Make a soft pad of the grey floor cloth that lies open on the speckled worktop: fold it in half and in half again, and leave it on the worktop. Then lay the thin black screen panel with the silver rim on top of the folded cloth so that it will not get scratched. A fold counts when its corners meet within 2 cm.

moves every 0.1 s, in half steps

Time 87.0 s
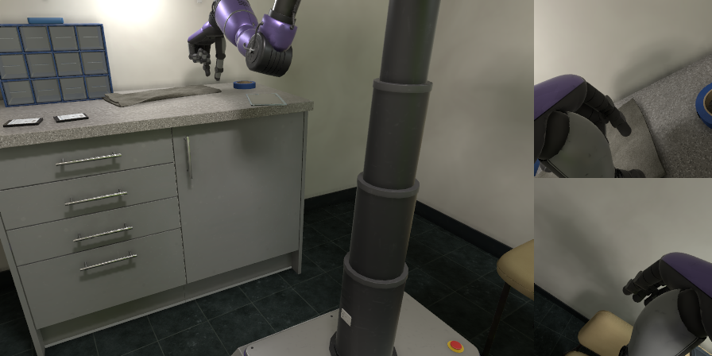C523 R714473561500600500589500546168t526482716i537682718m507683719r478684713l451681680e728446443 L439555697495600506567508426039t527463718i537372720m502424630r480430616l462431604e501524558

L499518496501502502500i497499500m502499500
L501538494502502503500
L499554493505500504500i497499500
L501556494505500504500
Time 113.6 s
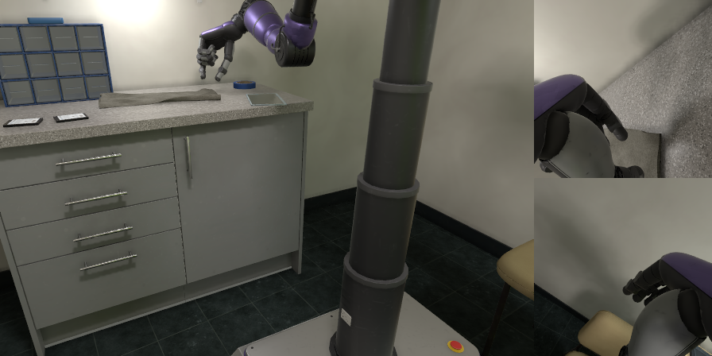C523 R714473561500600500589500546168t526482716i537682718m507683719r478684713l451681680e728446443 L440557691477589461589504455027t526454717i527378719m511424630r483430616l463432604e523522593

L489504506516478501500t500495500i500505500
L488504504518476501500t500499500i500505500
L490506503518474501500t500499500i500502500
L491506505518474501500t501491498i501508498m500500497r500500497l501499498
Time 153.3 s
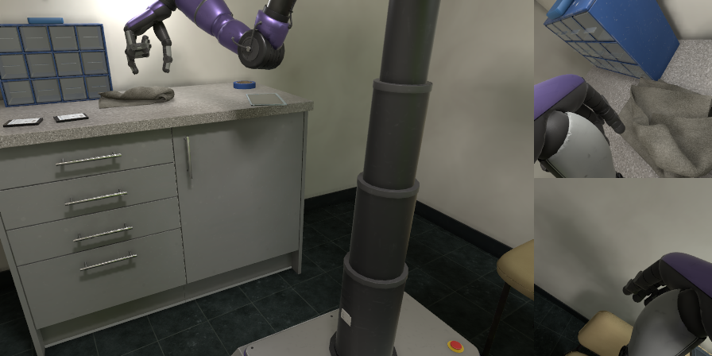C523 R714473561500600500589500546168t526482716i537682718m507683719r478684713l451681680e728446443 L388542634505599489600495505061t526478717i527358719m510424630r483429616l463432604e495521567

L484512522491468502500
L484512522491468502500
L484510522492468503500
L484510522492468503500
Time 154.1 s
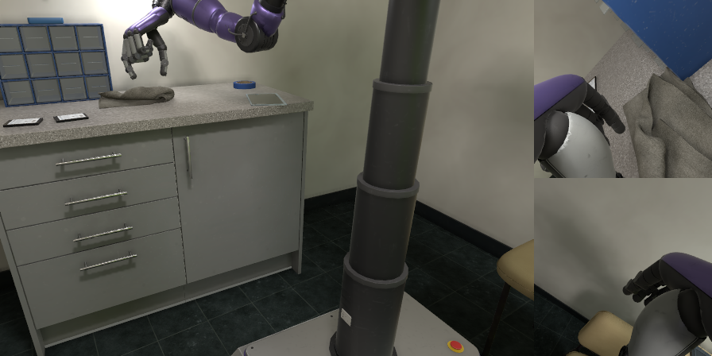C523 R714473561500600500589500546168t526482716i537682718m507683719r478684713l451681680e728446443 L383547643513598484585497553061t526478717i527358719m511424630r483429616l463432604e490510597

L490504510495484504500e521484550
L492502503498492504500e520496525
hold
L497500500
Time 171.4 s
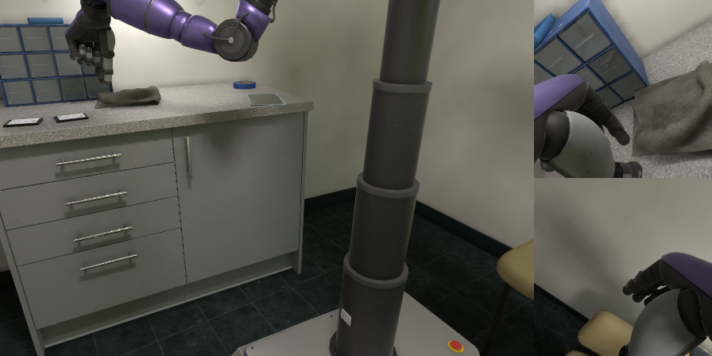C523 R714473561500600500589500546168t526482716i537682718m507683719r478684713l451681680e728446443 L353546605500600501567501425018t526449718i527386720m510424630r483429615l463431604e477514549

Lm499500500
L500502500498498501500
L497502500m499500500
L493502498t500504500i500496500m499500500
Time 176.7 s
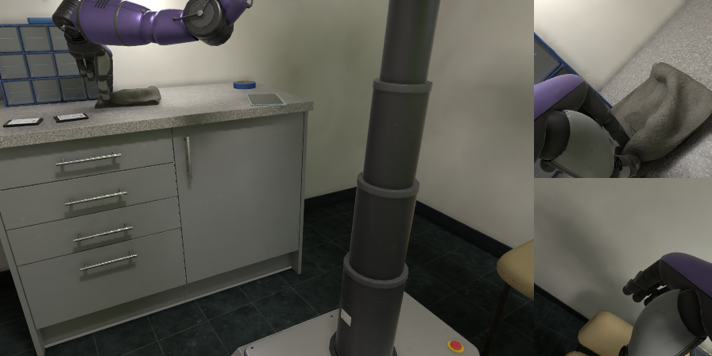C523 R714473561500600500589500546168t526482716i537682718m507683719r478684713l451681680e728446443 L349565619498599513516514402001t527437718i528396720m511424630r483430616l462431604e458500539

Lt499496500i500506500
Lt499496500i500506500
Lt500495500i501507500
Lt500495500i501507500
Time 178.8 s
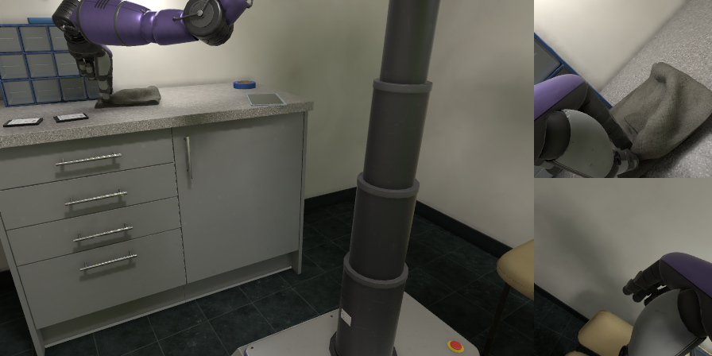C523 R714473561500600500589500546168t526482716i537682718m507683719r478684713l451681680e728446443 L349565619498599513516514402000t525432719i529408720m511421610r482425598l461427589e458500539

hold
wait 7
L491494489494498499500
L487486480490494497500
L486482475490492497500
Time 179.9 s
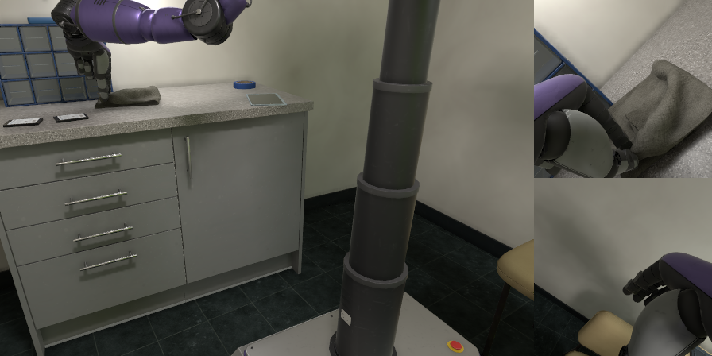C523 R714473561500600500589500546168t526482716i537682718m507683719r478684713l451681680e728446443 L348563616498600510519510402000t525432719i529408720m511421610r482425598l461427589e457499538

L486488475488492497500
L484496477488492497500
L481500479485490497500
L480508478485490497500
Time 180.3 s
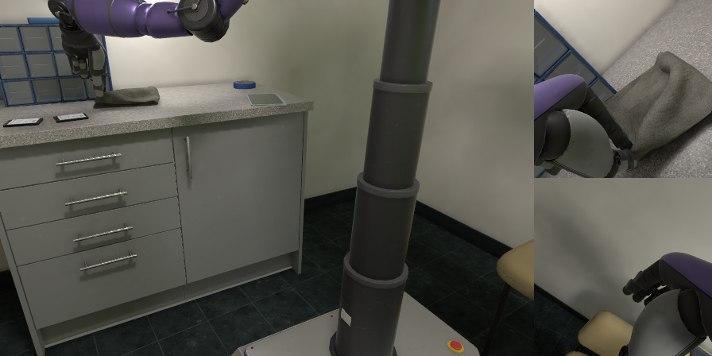C523 R714473561500600500589500546168t526482716i537682718m507683719r478684713l451681680e728446443 L345562611501600500526499403000t525432719i529407721m511421610r482425598l461427589e455496537

L480510480488492497500
L486506485492496499500
hold
hold
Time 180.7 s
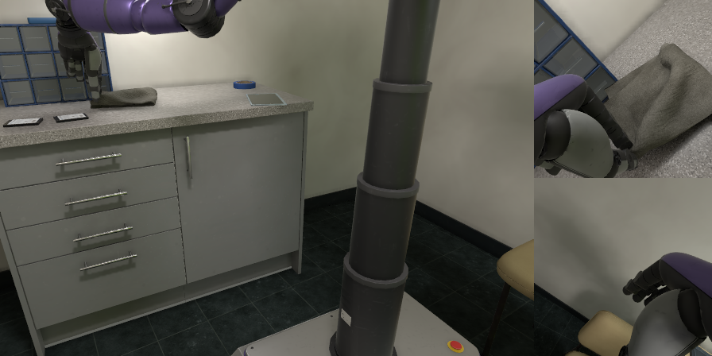C523 R714473561500600500589500546168t526481716i537682718m507683719r478684713l451681680e728446443 L343563608503600493530493405000t525432719i529407721m511421610r482425598l461427589e452494537

hold
hold
hold
hold
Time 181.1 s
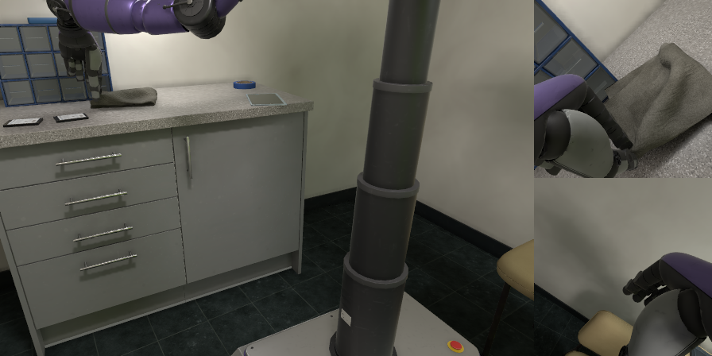C523 R714473561500600500589500546168t526482716i537682718m507683719r478684713l451681680e728446443 L343563608502600493529493405000t525432719i529407721m511421610r482425598l461427589e453494537

hold
hold
hold
hold
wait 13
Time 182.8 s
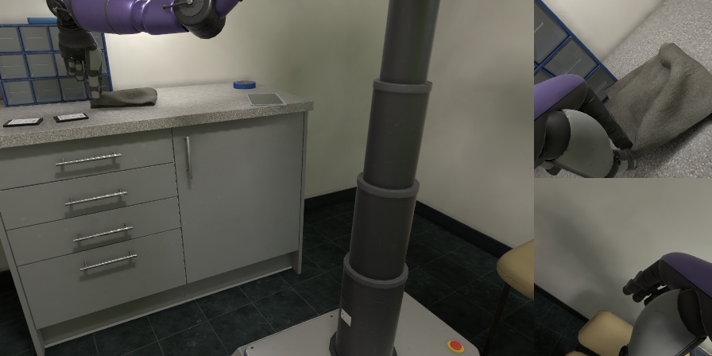C523 R714473561500600500589500546168t526482716i537682718m507683719r478684713l451681680e728446443 L343563608502600493529493405000t525432719i529407721m511421610r482425598l461427589e453494537

hold
hold
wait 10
L497508500
L498512501
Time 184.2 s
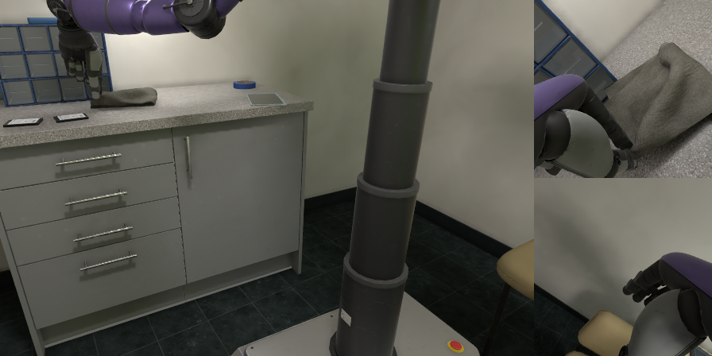C523 R714473561500600500589500546168t526482716i537682718m507683719r478684713l451681680e728446443 L343564608502600493529493405000t525432719i529407721m511421610r482425598l461427589e453494537

L498514504
L497510502t505462485
Lt504474490i505525490m500501503r500501503l501501503
L496500498t502499497i500497499m500501508r500502507l502503509
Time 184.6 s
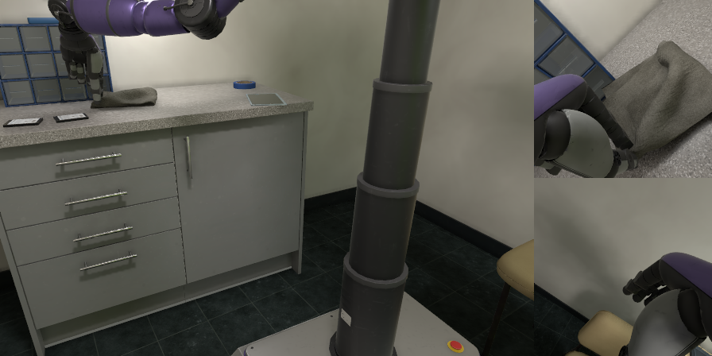C523 R714473561500600500589500546168t526482716i537682718m507683719r478684713l451681680e728446443 L344565608502600493529493405000t525432719i529407721m511422610r482426599l461427589e453495538

L496498498t501516499i497482499m500505515r500504515l501502509
L496498498t501519500i496479499m500503514l501502506
Lt500519501i496480499m500500509r500501508l500501503
L496498498t500506500i499493500m500499504r500500504l500500503
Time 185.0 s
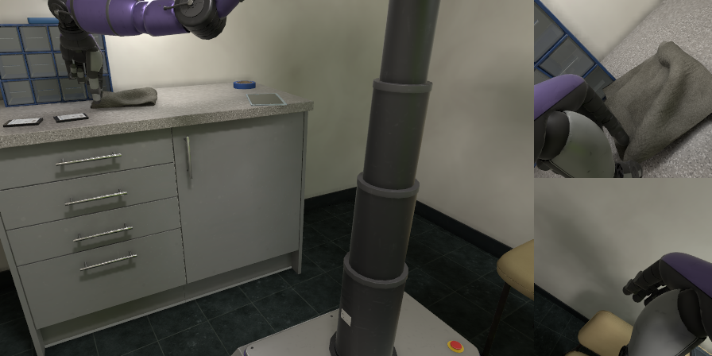C523 R714473561500600500589500546168t526482716i537682718m507683719r478684713l451681680e728446443 L344565608502600493529493405018t526450718i526387719m511425627r482430613l462431599e453495537

Li499500500m499499503l501500503
L497496500t500498500i501502500l501500503
L497484500i501502500e517518499
L497466500500498500500m499499501l501501502
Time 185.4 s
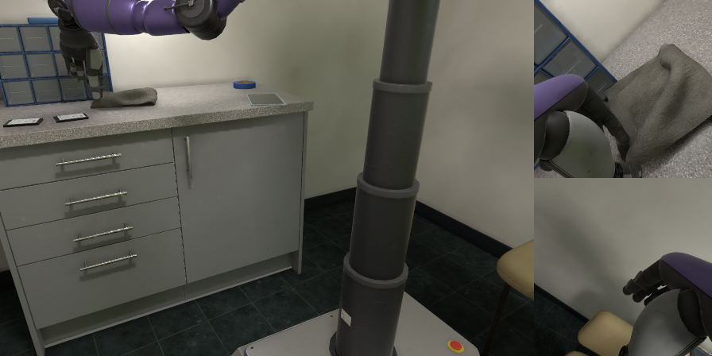C523 R714473561500600500589500546168t526482716i537682718m507683719r478684713l451681680e728446443 L344562608502600494530493405019t526450718i527386720m511424630r482430616l462431603e453495537

L503450500500490500500
L510444503503480500500i501501500m499499500
L518456507503474500500m499500500l500500501
L523472510503470500500m499500500
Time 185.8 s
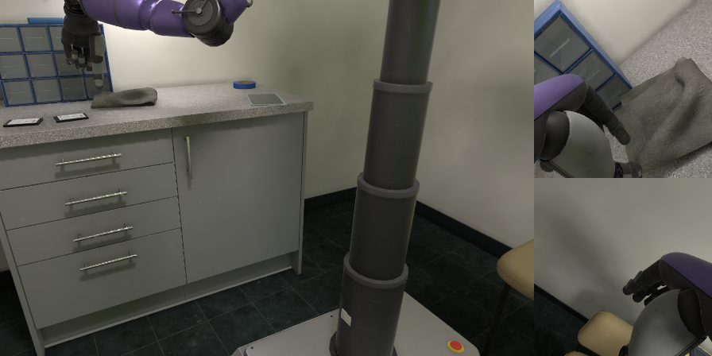C523 R714473561500600500589500546168t526482716i537682718m507683719r478684713l451681680e728446443 L347551609501600496546496411019t526450718i529386720m510424630r482430616l463431604e458499535

L523482510503468500500m499500500e565552508
L523484510503468500500i501501500m498500500
L523484510503468500500
L523484510503468500500i501500500m498500500
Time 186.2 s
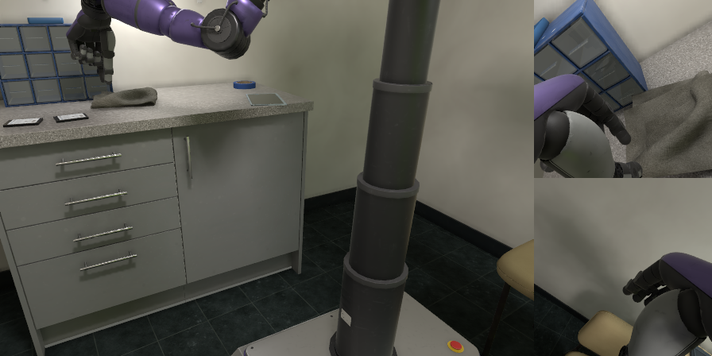C523 R714473561500600500589500546168t526481716i537682718m507683719r478684713l451681680e728446443 L353547612499600500568500427018t526450718i530387720m508424630r482430616l462431604e470509536

L524488512502468499500m498500500
L523490513499468498500
L521494517499468498500i500499500m498500500e546530543
L519496518499470498500i501499500m498500500e545526548
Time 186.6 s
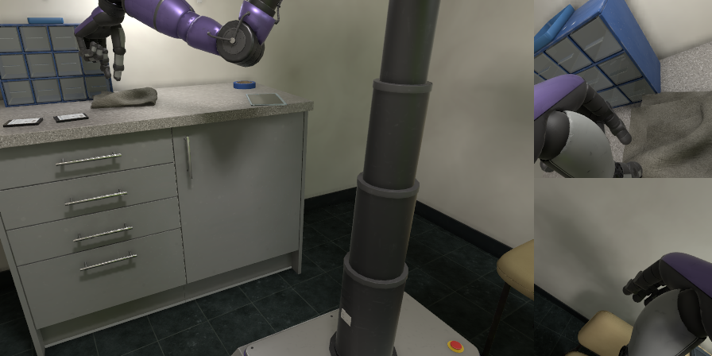C523 R714473561500600500589500546168t526482716i537682718m507683719r478684713l451681680e728446443 L358544615499600502585502447018t526450718i532388720m506424630r482430616l462431604e480516542

L519498518498470497500m498500500e542522551
L519496518496468498500i501499500m498500500
L521498517496468498500m497500500
L521498517496468498500i501499500
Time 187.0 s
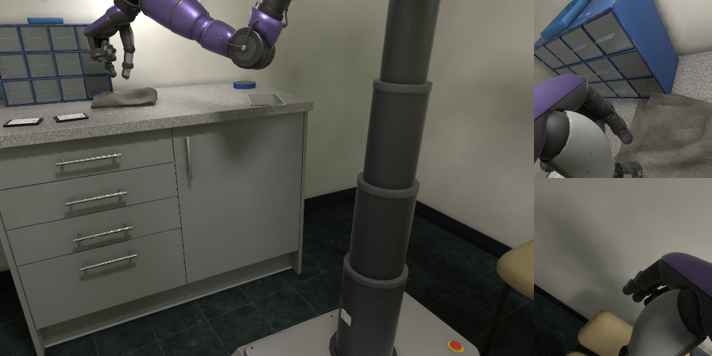C523 R714473561500600500589500546168t526482716i537682718m507683719r478684713l451681680e728446443 L363544618499600502596502471018t526450718i534389720m504423630r482430616l462431604e488519553

L519498518496468498500m497500500
L520496520496468498500
L520496520496468498500
L520496520498468497500
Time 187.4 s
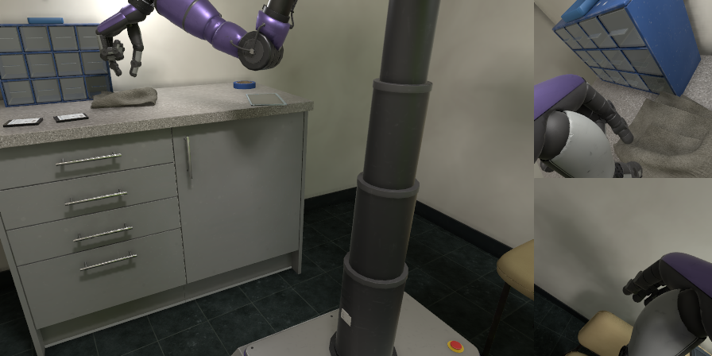C523 R714473561500600500589500546168t526482716i537682718m507683719r478684713l451681680e728446443 L368542622498600502600502497017t526450718i536389719m503423630r482430616l462431604e495521564

L519498518498468497500
L518498517496468498500
L521498517496468498500
L518496517496470498500
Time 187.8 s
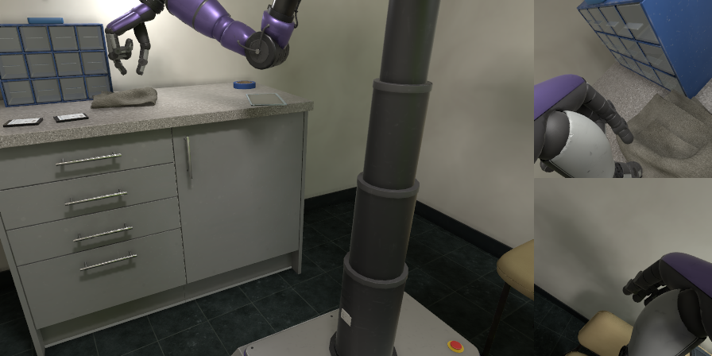C523 R714473561500600500589500546168t526481716i537682718m507683719r478684713l451681680e728446443 L372542625498600502598502520017t526450718i536389719m503423630r482430616l462431604e500521576

L514498515498476497500
L509498511498484497500
L504500505498492497500
hold
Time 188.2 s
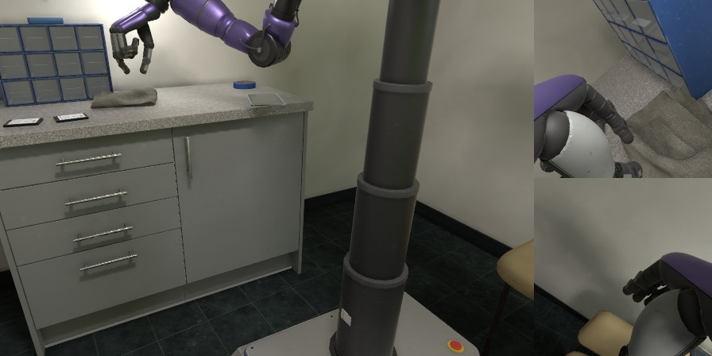C523 R714473561500600500589500546168t526482716i537682718m507683719r478684713l451681680e728446443 L375541627498600501594501534017t526450718i536389719m503423630r482430616l462431604e501520583

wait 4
L499500498
hold
hold
hold
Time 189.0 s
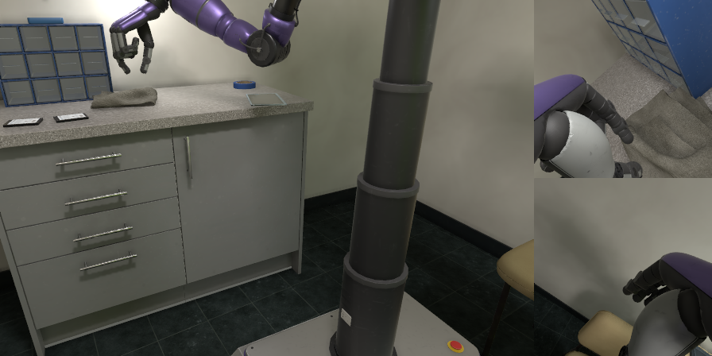C523 R714473561500600500589500546168t526482716i537682718m507683719r478684713l451681680e728446443 L375541627499600500594501533017t526450718i536389719m503423630r482430616l462431604e501519583

L503502518500490500500
L508506537499482498500
L513508553499476498500
L516510556499474498500
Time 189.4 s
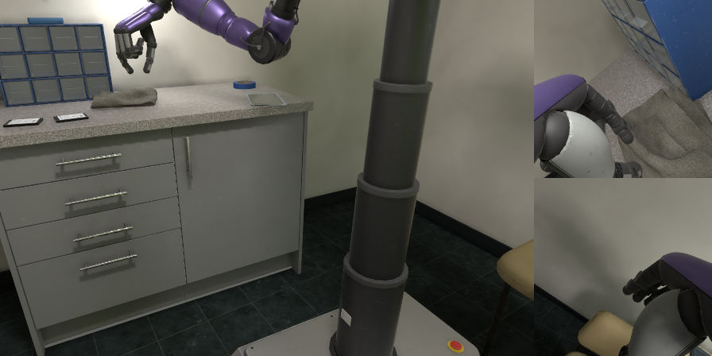C523 R714473561500600500589500546168t526482716i537682718m507683719r478684713l451681680e728446443 L377542634500600501589500545017t526450718i536389719m503423630r482430616l462431604e502517591

L512508549497476500500
L508506537499482498500
L503502520
hold
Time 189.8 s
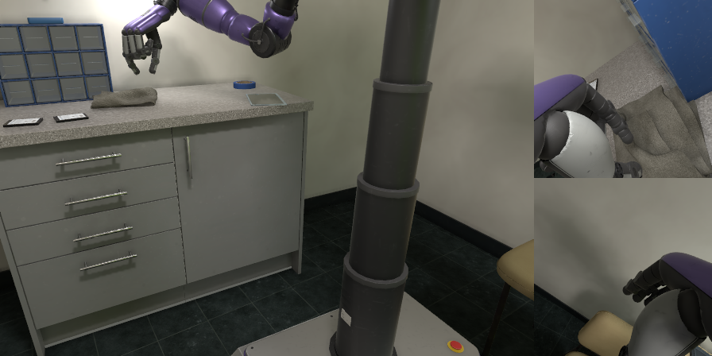C523 R714473561500600500589500546168t526482716i537682718m507683719r478684713l451681680e728446443 L380544643500600500582501557017t526450718i536389719m503423630r482430616l462431604e502513601

hold
L498500497502500499500
hold
L496504501t500496500m500501500
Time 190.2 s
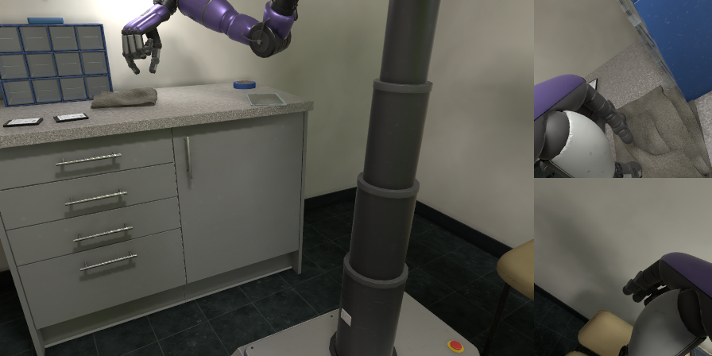C523 R714473561500600500589500546168t526482716i537682718m507683719r478684713l451681680e728446443 L380543643500600500582500557017t526450718i536389719m503423630r482430616l462431604e502513601

L481512508508502504500t500488500i500506500
L459522516516506511500
L446530522521506514500t500495500i500507500m499500500
L441534525525506516500t500498500i499503500
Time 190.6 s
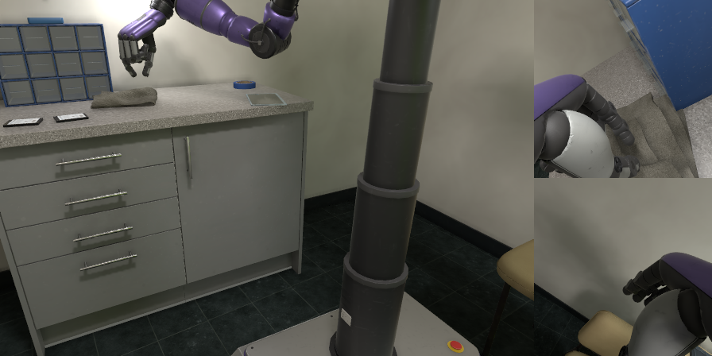C523 R714473561500600500589500546168t526482716i537682718m507683719r478684713l451681680e728446443 L372548647495599510584499554004t526439718i536394720m503425630r482430616l462431604e502513599

L438534528526506518500i499503500
L437534526528506519500i499504500
L436536522525506519500t501495498i500505498m500499499r500500498l501500499
L437540516522504518500t500499500i500503499m500499500r501500500l501500500e515518468
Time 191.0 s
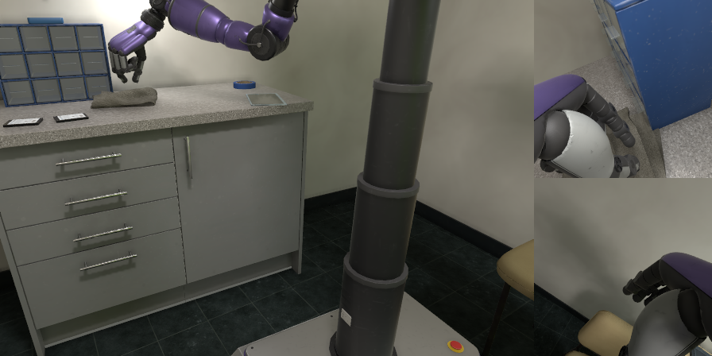C523 R714473561500600500589500546168t526482716i537682718m507683719r478684713l451681680e728446443 L359555655488595528587497548000t527437717i536397720m503424629r482430616l462431604e500515595

L437542513519502518500t500495499i500504498m500499499r500500499l501500499e511516471
L443542511517502515500t500490497i501509497m500500495r500499495l500499496
L461540508511500511500t501482494i502517494m500501494r500500495l501499495
L476536501507498509500m500501494r500500495l501499496
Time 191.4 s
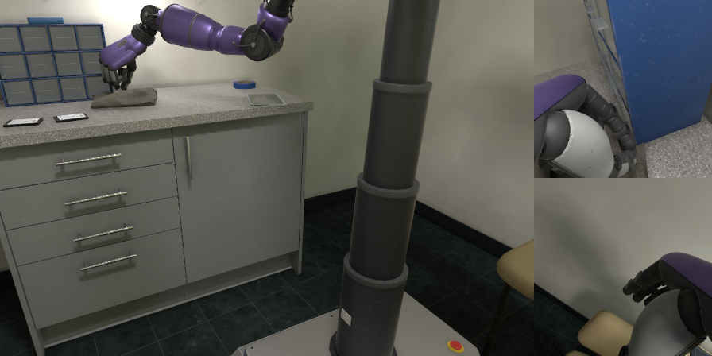C523 R714473561500600500589500546168t526482716i537682718m507683719r478684713l451681680e728446443 L347563658483591538589497545000t527429715i537405717m503424626r483429612l463431601e495515590

L490534500t501492497i501507497m500501494r500499495l501499496
L496530498502498506500t500499500i498500500m500500494r500499495l501499496
L497520500t499510503i494486504m501499508r500501507l500502506
Lt500504501i494493502m502499508r500501507l500502506
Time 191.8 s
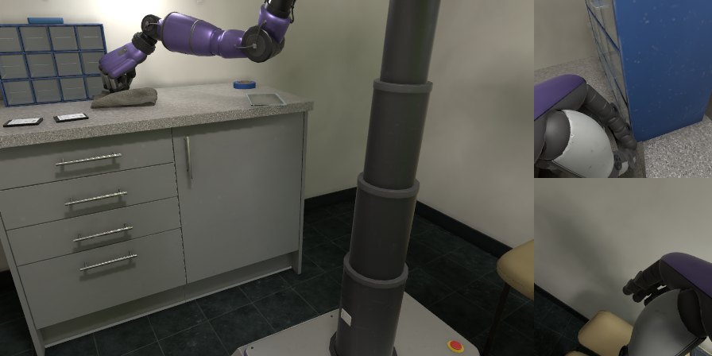C523 R714473561500600500589500546168t526482716i537682718m507683719r478684713l451681680e728446443 L345570659480589541589499546000t527428715i537406717m504425621r483429608l463430597e497516588

L492502496t501499500i496498500m503499500r500499499l501500500
L484502489t501496499i498500500m503501494r500500495
L483502491t500493498i498505498m503500494r500500495l501499496
L482502493m502500495r500499495l501499496
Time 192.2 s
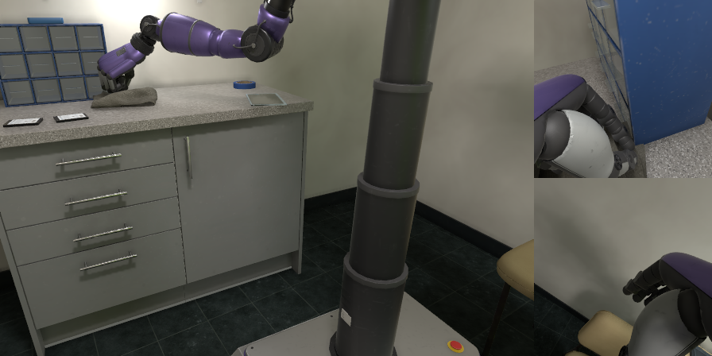C523 R714473561500600500589500546168t526482716i537682718m507683719r478684713l451681680e728446443 L344570658479589540589500546000t527429715i533407716m508424621r483430608l463430598e495516588

L481502492t500495499i498500500m502500495r500499495l501499496
L481500492t500496499m501500495r499499495l500499496
Li499499501m501500495r499499495l500499496
L490500497t501498500i499498501m501499495r499499496l500499496
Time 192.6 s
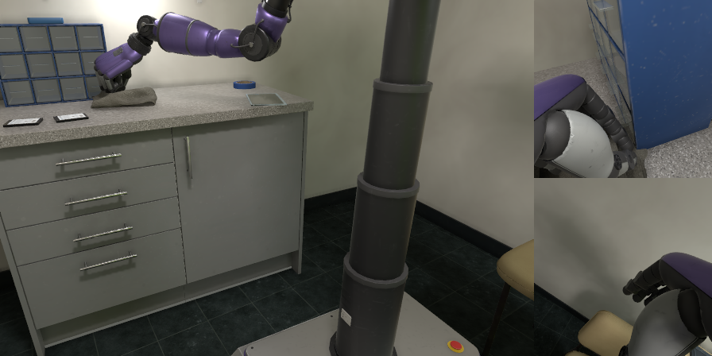C523 R714473561500600500589500546168t526482716i537682718m507683719r478684713l451681680e728446443 L341570656479589541589499546000t526429715i531407716m510424615r483429602l462429592e493515587

L494494499t501499500i499497501m501499496r500498497l500499497
L497486500t501500500i498496501m500498497r500498498l500499498
L504470499494500499500t500501501i498495502m500499500r499497500l500500501
L516458498489498496500t500503501m500500503r499499502l501501503
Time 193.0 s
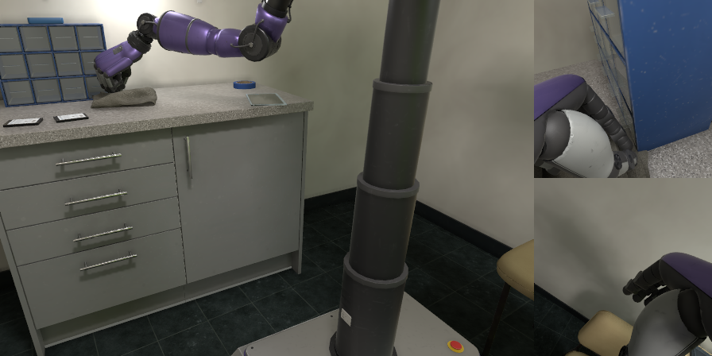C523 R714473561500600500589500546168t526482716i537682718m507683719r478684713l451681680e728446443 L342567656479590539588500547000t527429716i529403718m511422611r483426599l462427590e494515588

L536454497484496489500t500508502i499495502m500502519r500503517l502504515
L550462496478496484500i499497501
L534478499483498488500r500502511
Ll500500502
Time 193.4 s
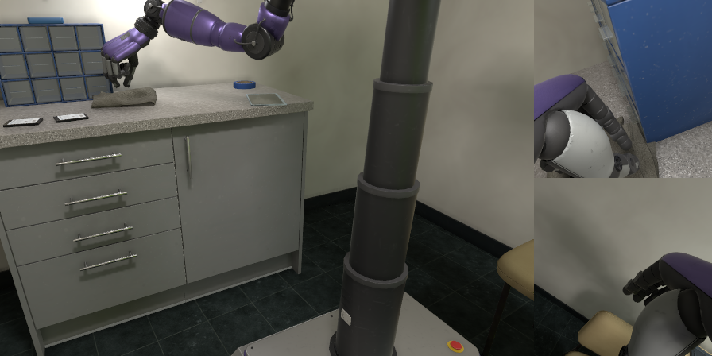C523 R714473561500600500589500546168t526482716i537682718m507683719r478684713l451681680e728446443 L351559655483595528587501550000t527437718i528398720m511424629r483430615l463432604e496514593

hold
hold
hold
R500500497 L524482499491498495500
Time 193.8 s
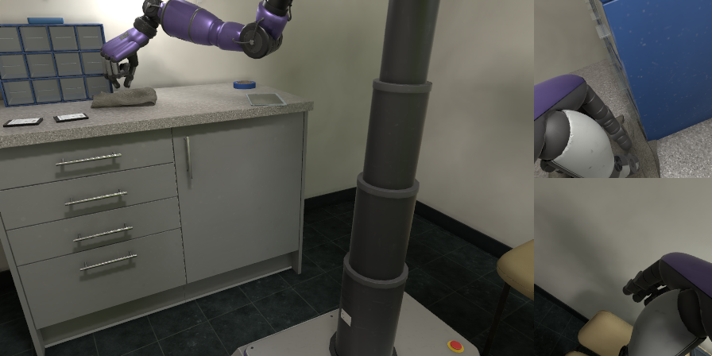C523 R714473561500600500589500546168t526482716i537682718m507683719r478684713l451681680e728446443 L351559655486595527587499549000t527437718i528398720m511424630r482430616l463432604e495513594

L549468498481496489500
L549466498479496489500
L538478496482498486500
R494496499 L519494498489500489500
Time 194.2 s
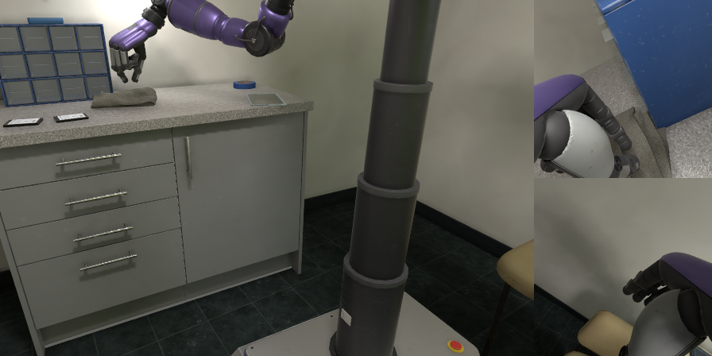C523 R714473560500600500589500546168t526482716i537682718m507683719r478684713l451681680e728446443 L361553653491599514585501552000t527437718i528398720m511424630r482430616l463432604e496512598

L503500500
L499502498499500496500
hold
L496502498
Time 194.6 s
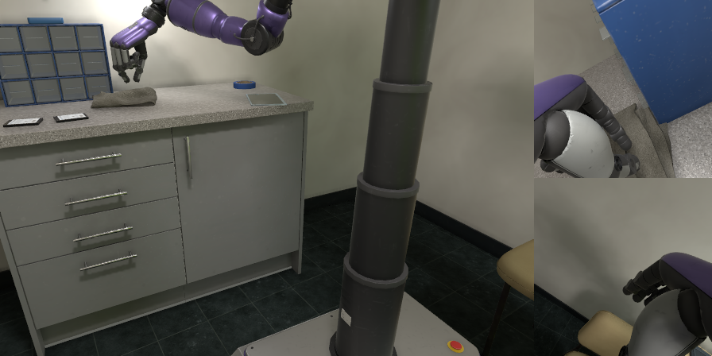C523 R714473561500600500589500546168t526482716i537682718m507683719r478684713l451681680e728446443 L362553653493599512585499552000t527437718i528398720m511424630r482430616l463432604e496511600

L480516498502502496500
L462532497504504492500
L454540496505504491500
L454540493505502494500
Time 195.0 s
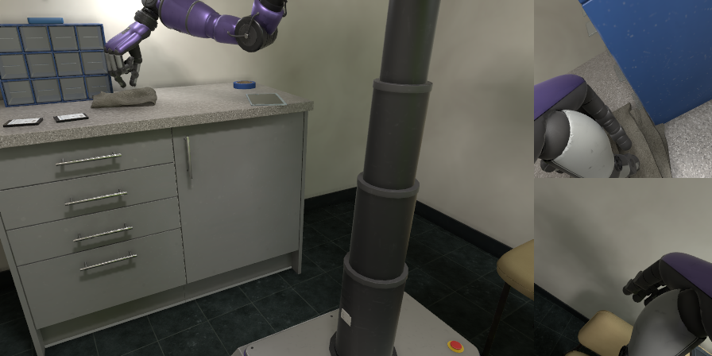C523 R714473561500600500589500546168t526482716i537682718m507683719r478684713l451681680e728446443 L357559653500599515586493550000t527437718i528398720m511424630r482430616l463432604e489507600

L468534495503502498500
L484532495
L492528496501500504500
L498528497
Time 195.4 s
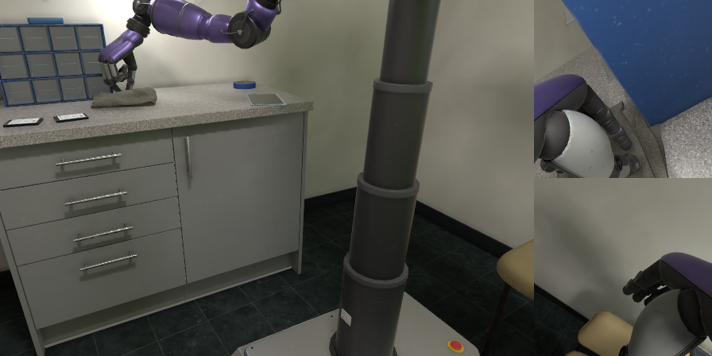C523 R714473561500600500589500546168t526482716i537682718m507683719r478684713l451681680e728446443 L353566652503599516587490549000t527437718i528398720m511424630r482430616l463432604e484506599

L496518498
L497508500
L502504503501502502500
L506504505500504500500
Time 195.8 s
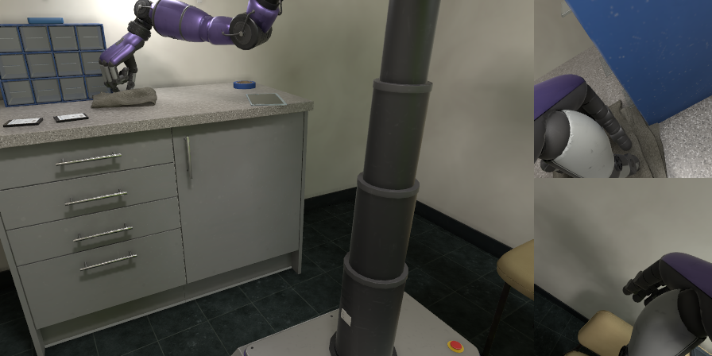C523 R714473560500600500589500546168t526482716i537682718m507683719r478684713l451681680e728446443 L353568653501599516587491548000t527437718i528398720m511424630r482430616l463432604e486507598

L508504507500506500500
L506504508500506500500t499501499
L506504508500506500500
L506504508500506500500
